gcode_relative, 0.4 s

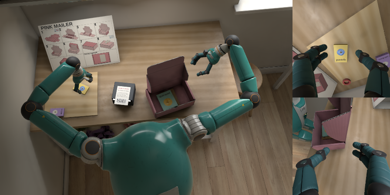R 415 -394 972, 0 70 -72, 100 1 0, 58, tips 0 -38 145, 12 37 147, -12 37 147. L 532 229 892, 1 -2 -100, -70 71 -2, 72, tips 0 46 146, 12 -43 147, -12 -43 147. Base. Camera -302 57 2286, 43 -9 -90, -27 -96 -3

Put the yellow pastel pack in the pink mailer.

T2 G91 G1 X24.4 Y26.5 Z-2.9 A0.0 B-0.2 C3.5 S63.0
T2 M100 (thumb) 0.0 -3.2 -0.1
T2 M100 (index) 0.0 2.7 0.0
T2 M100 (middle) 0.0 2.1 0.0
